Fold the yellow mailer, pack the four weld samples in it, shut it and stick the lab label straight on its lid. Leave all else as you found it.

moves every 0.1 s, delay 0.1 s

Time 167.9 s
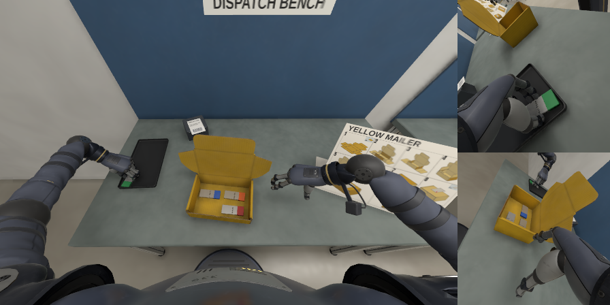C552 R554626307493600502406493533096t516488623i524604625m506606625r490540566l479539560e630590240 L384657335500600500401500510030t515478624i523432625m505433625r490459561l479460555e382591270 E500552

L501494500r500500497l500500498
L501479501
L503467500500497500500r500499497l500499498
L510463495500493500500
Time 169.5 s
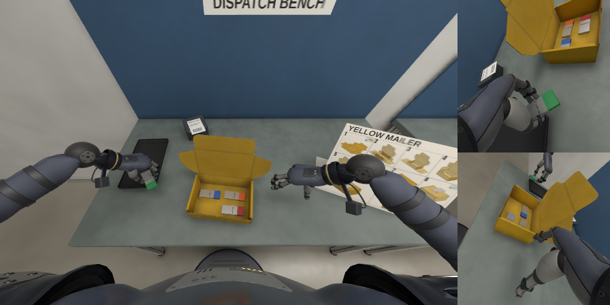C552 R554626307493600502406493533096t516488623i524604625m506606625r490540566l479539560e630590240 L424633320497600494424494435030t515477625i523432625m505433625r490458556l478458551e366573242 E500552

L532496489498481501500
L532497491499481501500
L533499491499481501500
L534500491499481501500
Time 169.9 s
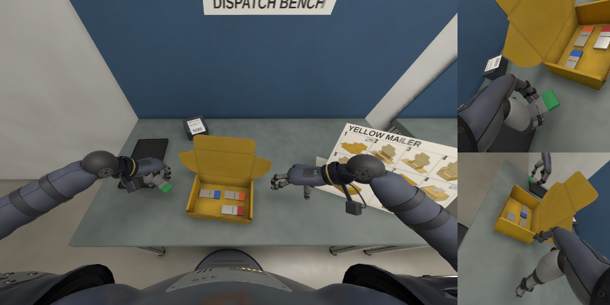C552 R554625307493600502406493533096t516488623i524604625m506606625r490540566l479539560e630590240 L438632316497600491446491416030t515477624i523432625m505433625r490457556l478458551e369581244 E500552

L537501490499481501500
L542501489499481501500
L546503488499482501500
L549504487499485502500
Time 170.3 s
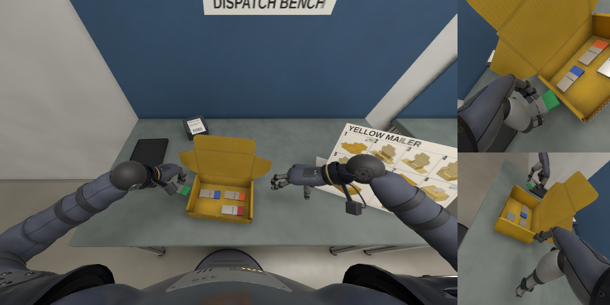C552 R554625307493600502406493533096t516488623i524604625m506606625r490540566l479539560e630590240 L456633311499599489472489405030t515477624i523432625m505432625r490457556l478458551e383602252 E500552

L552505485499487502500
L553505485500489501500
L541503488500492501500
L519500494
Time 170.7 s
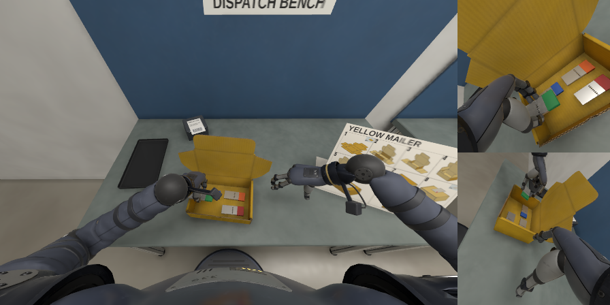C552 R554626307493600502406493533096t516488623i524604625m506606625r490540566l479539560e630590239 L477635306499599488489488401030t515477624i523432625m505432625r490457556l478458551e406618261 E500552

Lt501468489i499516495
hold
hold
L500500500
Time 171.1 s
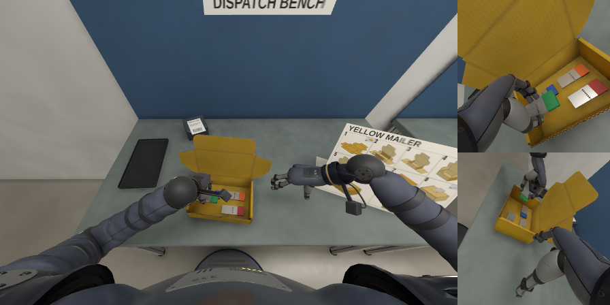C552 R554625307494600502406493533096t516488623i524604625m506606625r490540566l479539560e630590240 L479635305499599488489488401030t514477624i524433625m505432626r490457556l478458551e408619262 E500552

hold
L501500500
hold
L500500500
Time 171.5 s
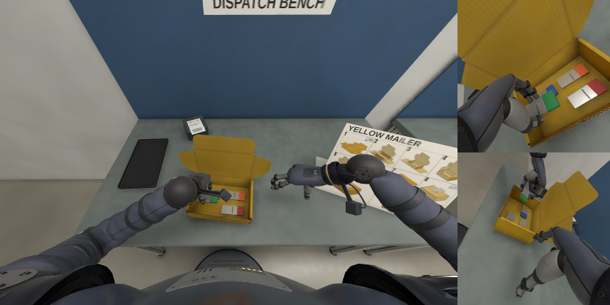C552 R554626307493600502406493533096t516488623i524604625m506606625r490540566l479539560e630590240 L479635305499599488489488401030t513477624i524433625m505432626r490457556l478458551e408619262 E500552

hold
hold
L500521498
L500541497500499500500t504468489m500517493
L499542496
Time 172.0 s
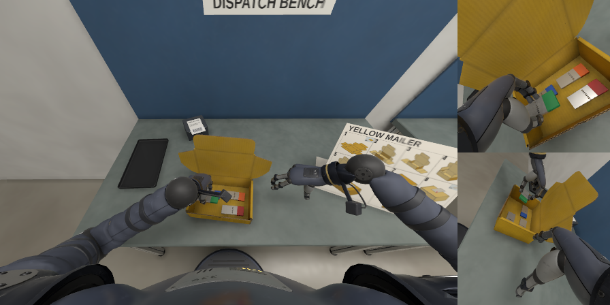C552 R554626306493600502406493533096t516488623i524604625m506606625r490540566l479539560e630590239 L479641305498599488489488401030t513477624i524433625m505432626r490457556l478458551e406620257 E500552

L499534497
L500526498e494500491
L500518499t502475493i498512497m500513495
L500509500t501491498i499504499m500504498
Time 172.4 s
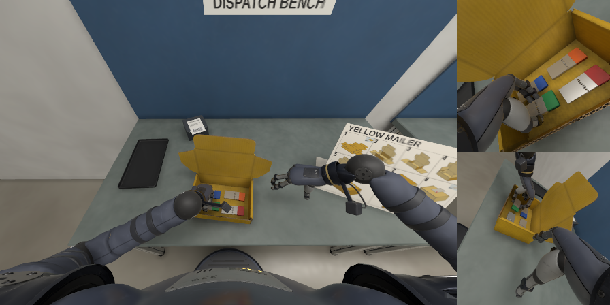C552 R554625307493600502406493533096t516488623i524604625m506606625r490540566l479539560e630590240 L479655304498599488490488401030t514477624i524433625m506432626r490457556l478458551e404620252 E500552

Lt500501500i500499500m500499500
Lt500501500i501497500m500497501
Lt500502500i500496500m500496501
Lt500503499i500496500m500494500
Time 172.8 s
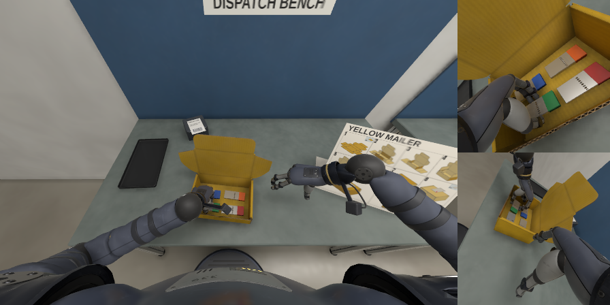C552 R554625307493600502406493533096t516488623i524604625m506606625r490540566l479539560e630590240 L479656304499599489490489401035t514481625i524431625m506432625r490457556l478458551e404620252 E500552

Lt500502499i500497500m500492500r500502504l501502502
Lt501500500i500498500m500491501r500501504l501503503
Lr500502507l500501504
Lt500498500i500499500m500494501l500501503
